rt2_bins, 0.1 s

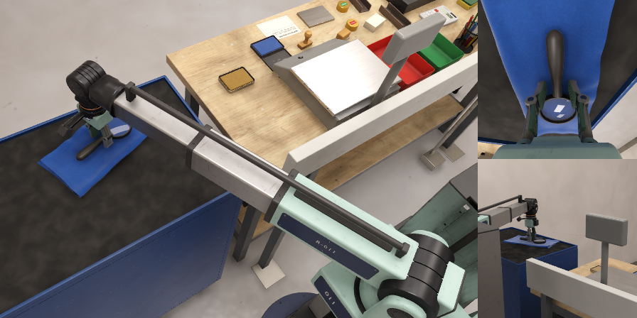R 415 -750 106, 0 0 -100, 36 -93 0, 40. Base. Camera 580 -17 1117, -38 -40 -83, -83 54 12

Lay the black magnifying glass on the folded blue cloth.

0 128 128 130 128 128 128 149 128 128 128
